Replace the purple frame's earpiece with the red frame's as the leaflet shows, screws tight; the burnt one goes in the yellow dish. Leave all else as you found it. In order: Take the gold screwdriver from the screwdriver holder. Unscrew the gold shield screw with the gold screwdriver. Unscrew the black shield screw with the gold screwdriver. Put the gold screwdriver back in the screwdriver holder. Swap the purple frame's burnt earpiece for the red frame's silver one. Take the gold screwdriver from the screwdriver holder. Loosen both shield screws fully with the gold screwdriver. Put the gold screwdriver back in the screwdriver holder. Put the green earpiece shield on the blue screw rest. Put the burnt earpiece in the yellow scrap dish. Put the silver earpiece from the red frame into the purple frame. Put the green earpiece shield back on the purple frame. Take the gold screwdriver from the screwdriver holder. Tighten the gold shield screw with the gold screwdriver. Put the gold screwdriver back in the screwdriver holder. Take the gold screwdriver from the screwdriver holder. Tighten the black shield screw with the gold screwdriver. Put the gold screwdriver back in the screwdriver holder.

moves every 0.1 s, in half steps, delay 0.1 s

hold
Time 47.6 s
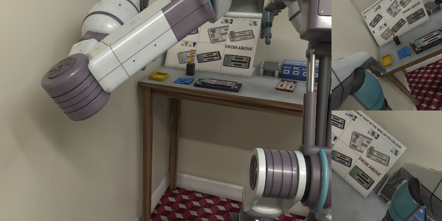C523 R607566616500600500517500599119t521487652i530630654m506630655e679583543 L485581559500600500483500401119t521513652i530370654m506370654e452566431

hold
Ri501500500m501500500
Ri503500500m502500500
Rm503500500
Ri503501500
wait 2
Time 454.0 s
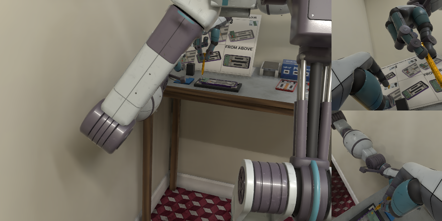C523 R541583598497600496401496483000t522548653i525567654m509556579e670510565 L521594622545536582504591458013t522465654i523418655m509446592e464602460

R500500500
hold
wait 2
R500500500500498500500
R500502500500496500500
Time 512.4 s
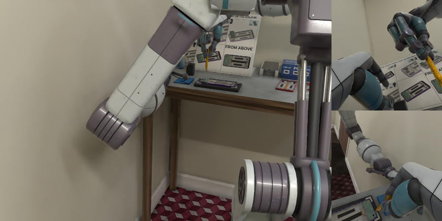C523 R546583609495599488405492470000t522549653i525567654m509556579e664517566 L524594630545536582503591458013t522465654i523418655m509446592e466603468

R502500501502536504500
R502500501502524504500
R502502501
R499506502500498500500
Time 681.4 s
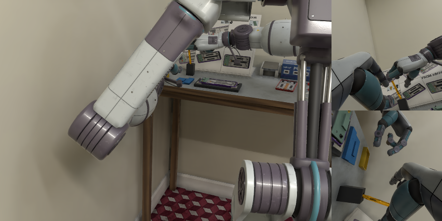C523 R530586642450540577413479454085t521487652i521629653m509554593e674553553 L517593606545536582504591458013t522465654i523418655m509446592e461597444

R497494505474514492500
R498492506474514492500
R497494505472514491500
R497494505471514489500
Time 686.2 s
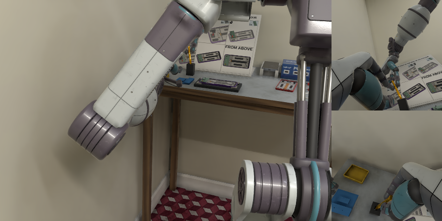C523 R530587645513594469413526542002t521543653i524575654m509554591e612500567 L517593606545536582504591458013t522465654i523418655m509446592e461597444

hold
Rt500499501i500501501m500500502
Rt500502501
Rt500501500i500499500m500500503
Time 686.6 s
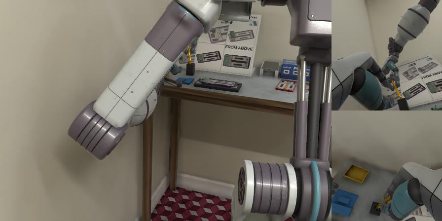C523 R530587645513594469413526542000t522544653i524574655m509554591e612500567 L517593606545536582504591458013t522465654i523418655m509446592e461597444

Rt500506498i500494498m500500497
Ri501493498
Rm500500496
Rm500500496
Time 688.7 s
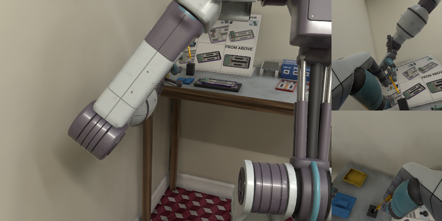C523 R529580647513594470413526542000t522547653i524571655m509556579e612502567 L517594606545536582504591458013t522465654i523418655m509446592e461597444

R503486495503492502500
R506488487505488503500e541492507
R510490475505484506500e564498510
R514494466507482507500e576502509
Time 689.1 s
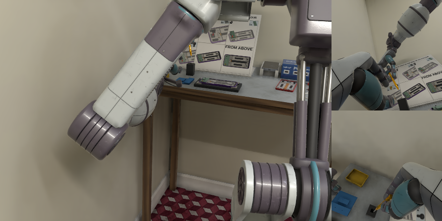C523 R529577645513595473409523536000t522547653i524571655m509556579e616501568 L517594606545536582504591458013t522465654i523418655m509446592e461597444

R517492461509480509500e582504508
R517492458509480509500e577512505
R518502457507482507500e571524503
R516498463505484506500e562526499
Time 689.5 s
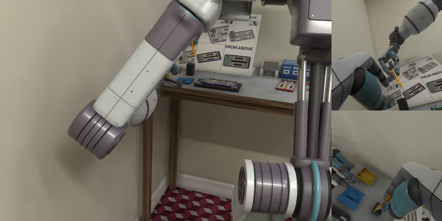C523 R533576637511598482404516524000t522547653i524571655m509556579e633502569 L517593606545536582504591458013t522465654i523418655m509446592e461597444

R517502465504484505500e552532499
R514502466504486505500
R513500468504488505500
R512502465504488505500 L502498501
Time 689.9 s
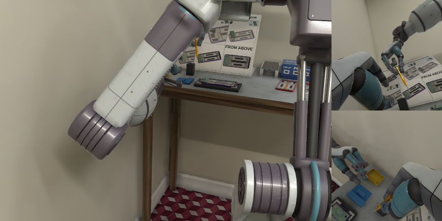C523 R536576630509599488402511514000t522547653i524571655m509556579e645507569 L517594606545536582504591458013t522465654i523418655m509446592e461597444

R512506465502488504500 L503500509
R515508469502490504500 L506500519
R515510469502490504500 L508502527
R516512470502490504500 L508502530
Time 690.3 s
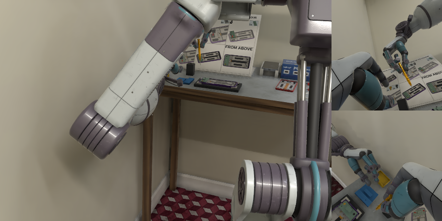C523 R539577623507599492400507506000t522547653i524571655m509556579e653508568 L518593609545536582504591458013t522465654i523418655m509446592e461598446

R515508471502492504500 L510500531
R514506473502492504500 L510500534
R511508474503490502500 L511500537
R513508475503492502500 L512500538
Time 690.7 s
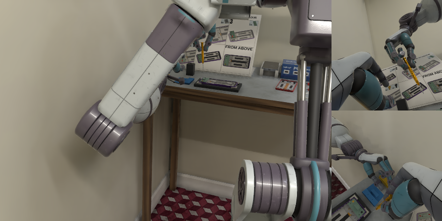C523 R542579617505600495400505499000t522547653i524571655m509556579e661509567 L520594616545536582504591458013t522465654i523418655m509446592e462600453

R510510478502492504500 L511502537500500500500
R509510480502492504500 L509500536
R508514481500492503500 L510500534
R508516481502494501500 L509500533
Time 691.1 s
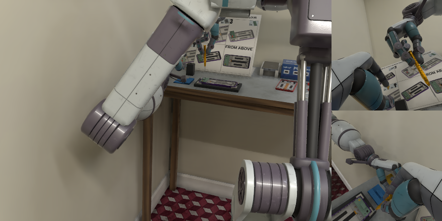C523 R544581612503600497400502493000t522547653i524571655m509556579e666511566 L522594624545536582504591458013t522465654i523418655m509446592e464602461

R509516484502494501500 L507500529
R507512490502494501500 L506498523
R503508495 L504500512
hold
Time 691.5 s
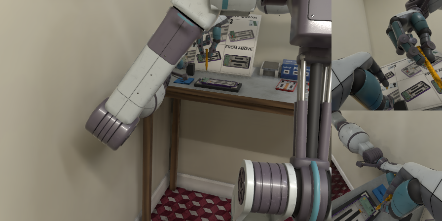C523 R545584609502600499401502489000t522547653i524571655m509556579e668514565 L524594630545536582504591458013t522465654i523418655m509446592e466603468

hold
hold
L500500500
R500502500t503513495i502488495
R500502500500498503500t503516494i503485494
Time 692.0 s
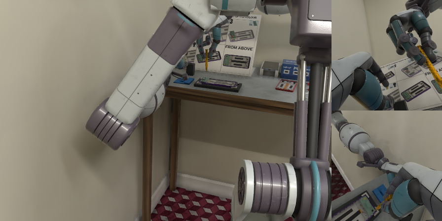C523 R545584609502600499401502489000t522547653i524571655m509556579e668514565 L524594630545536582504591458013t522465654i523418655m509446592e466604468

R500504500498496506500i503484494
R502504501497494505500t503516495
R500506500497494505500
R499504502498494506500
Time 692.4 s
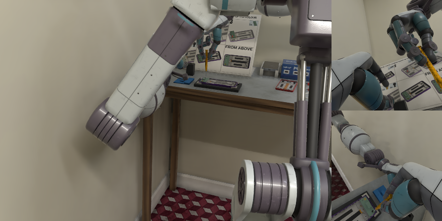C523 R545585609499600497401499486000t522548652i525571654m509556579e669517565 L524594630545536582504591458013t522465654i523418655m509446592e466604468

R500504500497496505500
R500502500498498503500
hold
hold
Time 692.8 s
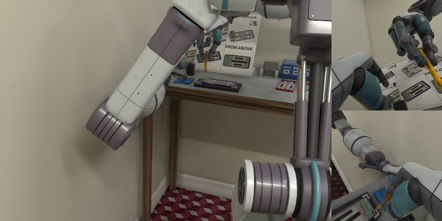C523 R545586609496600496402495483000t522548653i525571654m509556579e669520564 L524594630545536582504591458013t522465654i523418655m509446592e466604468

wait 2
R500500500501498498500
R500498500501494498500
R500498500501494498500
R500500500501496498500
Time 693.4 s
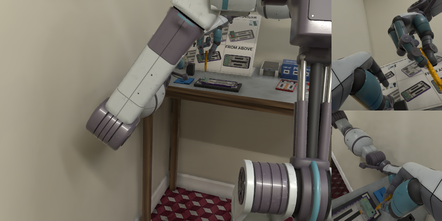C523 R545585609496600496402496481000t522548653i525571654m509556579e668520564 L524594630545536582504591458013t522465654i523418655m509446592e466604468

hold
hold
hold
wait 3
R501502498500498500500
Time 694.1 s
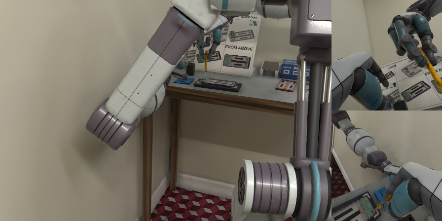C523 R545585609497600497402496479000t522548653i525571654m509556579e668520565 L524594630545536582504591458013t522465654i523418655m509446592e466604468

R501504498500496500500
R500504500500494500500
R500504500500494500500
R500504500500496500500
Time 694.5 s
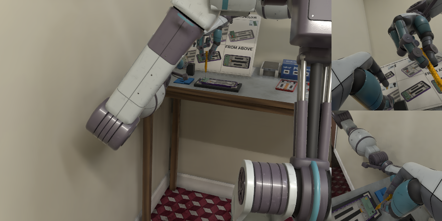C523 R545586609497600497403496476000t522548653i525571654m509556579e667520565 L524594630545536582504591458013t522465654i523418655m509446592e466604468

R500506500500496500500
hold
hold
hold
R500506500501494498500
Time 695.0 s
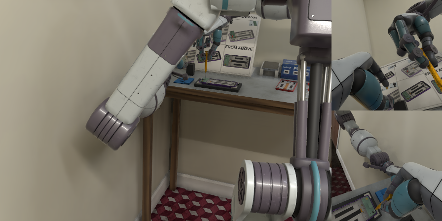C523 R545586609497600497404496474000t522548653i525571654m509556579e667521565 L524594630545536582504591458013t522465654i523418655m509446592e466604468

R500506500500488500500
R500506503500482500500
R500506503500476500500
R500506500500472500500
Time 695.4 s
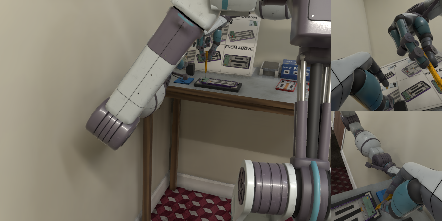C523 R545586609497600497406496466000t522548653i525571654m509556579e664522565 L524594630545536582504591458013t522465654i523418655m509446592e466604468

R498506499500470500500
R498506499500468497500
R500506500500468497500
R500506500501468498500
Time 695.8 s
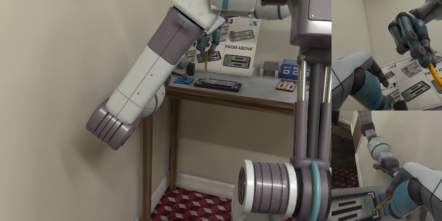C523 R545586609498600496417496444000t522548653i525571654m509556579e655524567 L524594630545536582504591458013t522465654i523418655m509446592e466604468

R500506500501468498500
R498506499500468497500
R498506499498468499500
R498506499500466500500
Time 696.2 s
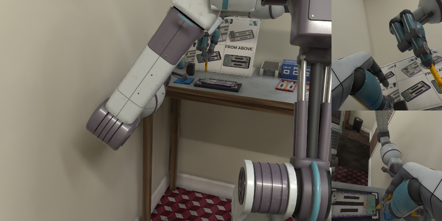C523 R545586609499600496432496426000t522548653i525571654m509556579e647523568 L524594630545536582504591458013t522465654i523418655m509446592e466604468

R500506500501466498500
R500506500500468497500
R500506500500468497500
R499506502501468498500
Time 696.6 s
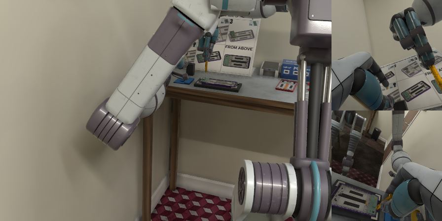C523 R545586609499600496449496414000t522548653i525571654m509556579e640523568 L524594630545536582504591458013t522465654i523418655m509446592e466604468

R497506500501468498500
R498508499501468498500
R498508499501468498500
R500506500500468497500
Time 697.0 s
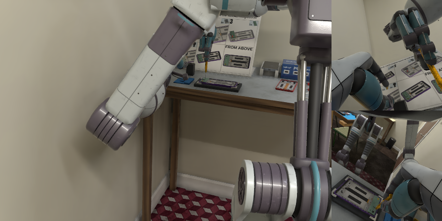C523 R545586609500600496471496404000t522548653i525571654m509556579e632522568 L524594630545536582504591458013t522465654i523418655m509446592e466604468

R500506500500468497500
R500506500501468498500
R500506500501466498500
R500506500501466498500
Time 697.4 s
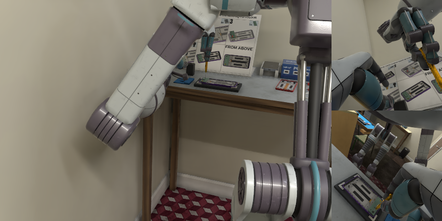C523 R545586608501600496494496400000t522548653i525571654m509556579e624520568 L524594630545536582504591458013t522465654i523418655m509446592e466604468

R498506499501468498500
R500506500501468498500
R500506500501468498500
R500506500500468500500
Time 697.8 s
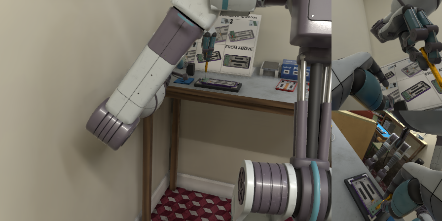C523 R545586608502600497518497402000t523548653i525571654m509556579e618518567 L524594630545536582504591458013t522465654i523418655m509446592e466604468

R500506500500468500500
R501506498501468498500
R503506500501468498500
R502506501501468498500e482480497
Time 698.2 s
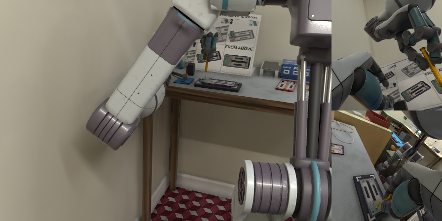C523 R545586608502600497541497409000t523548653i525571654m509556579e614517567 L524594630545536582504591458013t522465654i523418655m509446592e466604468

R500506500501468498500
R498506499500466500500e486476500
R500506500500466500500
R500506503501468498500
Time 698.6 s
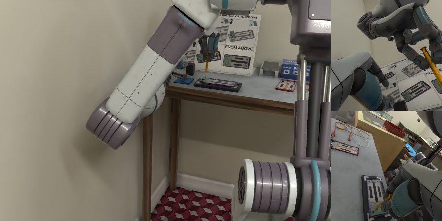C523 R545586608503600498561497421000t522548653i525571654m509556579e611512566 L524594630545536582504591458013t522465654i523418655m509446592e466603468

R500506500501468498500
R500506500500468500500
R500506500500468500500
R500506500500468500500
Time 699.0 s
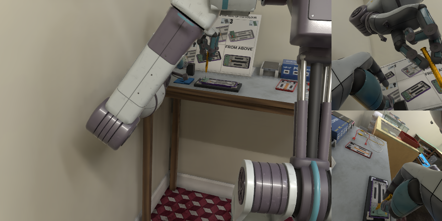C523 R545586608503600499578497438000t522548653i525571654m509556579e610509566 L524594630545536582504591458013t522465654i523418655m509446592e466604468

R498506499500468500500
R500506500500470500500e506498502
R502506501500474500500
R502506501500480500500e510506502
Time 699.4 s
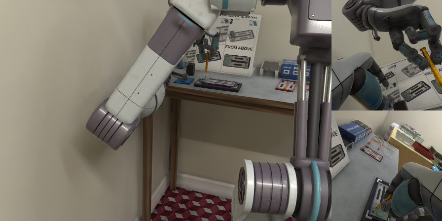C523 R545586608504600500590497457000t523548653i525571654m509556579e611507567 L524594630545536582504591458013t522465654i523418655m509446592e466604468

R502506501501486498500
R500506500500492500500
hold
hold
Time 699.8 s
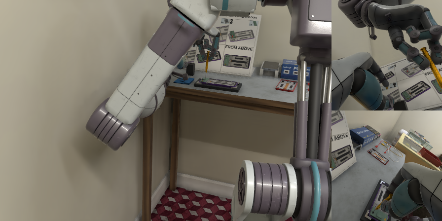C523 R546586608504600500595497468000t522548653i525571654m509556579e612507567 L524594630545536582504591458013t522465654i523418655m509446592e466604468

R499502502
R499500502
R499498502
R500496500
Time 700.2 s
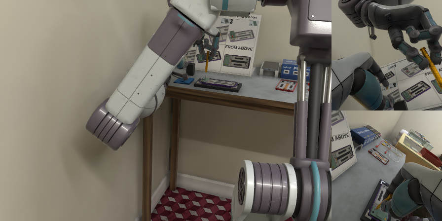C523 R546586608504600500595497468000t522548653i525571654m509556579e612507567 L524594630545536582504591458013t522465654i523418655m509446592e466604468

R500496500
hold
R500498500
hold
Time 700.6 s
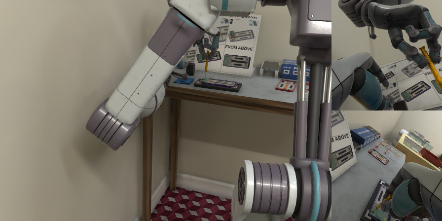C523 R545585608503600500595497468000t522548653i525571654m509556579e612506567 L524594630545536582504591458013t522465654i523418655m509446592e466604468

R500500500t504516495i502483494
hold
hold
R500498500
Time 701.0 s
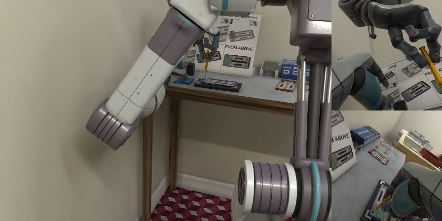C523 R545585608503600500595497468000t523547653i524571654m509556579e612506567 L524594630545536582504591458013t522465654i523418655m509446592e466604468

R500496500
R500496500500508500500
R500496500500518500500e492494497
R499498502500530500500
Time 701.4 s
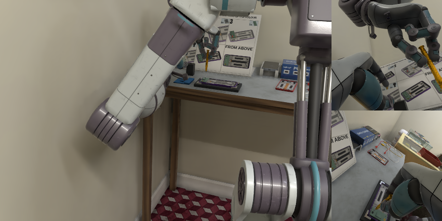C523 R545584608503600500594497466000t523547653i524571655m509556579e612506567 L524594630545536582504591458013t522465654i523418655m509446592e466604468

R498498503500540500500e487500498
R499502502500550500500
R498496503500558500500e494512498
R500496503500568500500
